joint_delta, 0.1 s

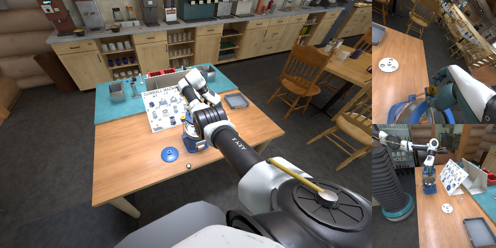R joints 62 9 24 -28 -103 116, 555 -427 288, 0 0 -100, -60 -80 0, 35, tips 15 22 124, 23 72 125, 7 72 125, -10 40 66, -21 40 59. Torso joints 458. Base. Head -25 48. Camera 64 -37 838, 61 -28 -75, -42 -91 0

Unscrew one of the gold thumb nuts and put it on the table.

R500500499499502498498t500505500i500496500m500496500l500500500 B500500500 E501500
